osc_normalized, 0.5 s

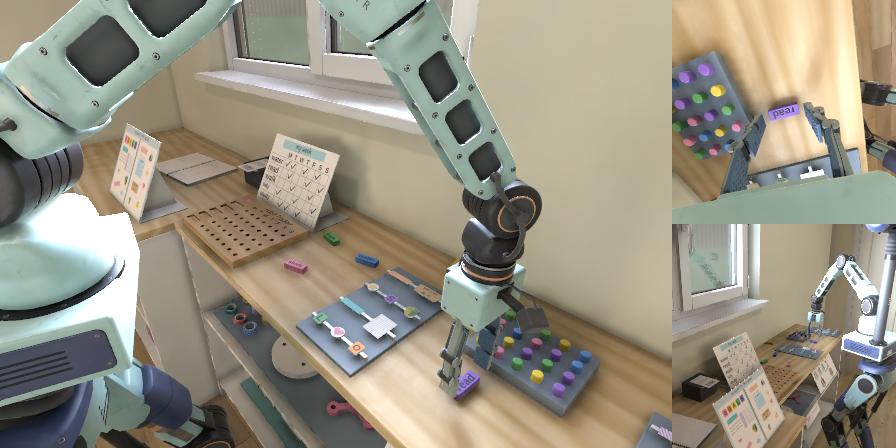R 535 -175 805, 1 0 -100, -97 -24 -1, 69. Base. Camera 204 -481 1281, 33 82 -48, 92 -38 -2

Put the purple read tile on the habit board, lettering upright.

[0.002, 0.005, -0.091, 0.000, 0.000, 0.000, 0.00, 0.000, 0.000, 0.000]
